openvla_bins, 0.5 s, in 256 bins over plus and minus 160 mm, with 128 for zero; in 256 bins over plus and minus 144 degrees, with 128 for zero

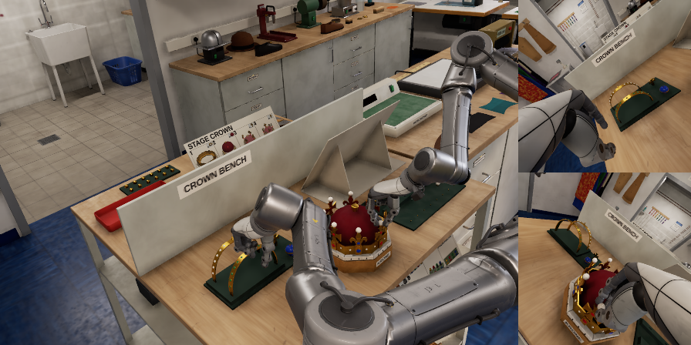R 343 136 1246, 6 85 52, -83 -25 50, 5, tips 17 38 134, 26 60 135, 7 59 135, -11 47 60. L -2 200 1044, 11 86 50, 66 31 -68, 16, tips 15 -28 134, 17 -73 135, 7 -47 80, -11 -44 71. Base. Camera 1797, -11 -86 -50

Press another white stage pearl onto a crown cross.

128 127 127 128 128 128 25 129 117 131 130 137 131 128 131 129 128 128 128 128 128 128 128 128 128 39 128 128 128 128 128 128 128 128 128 128 128 128 128 128 128
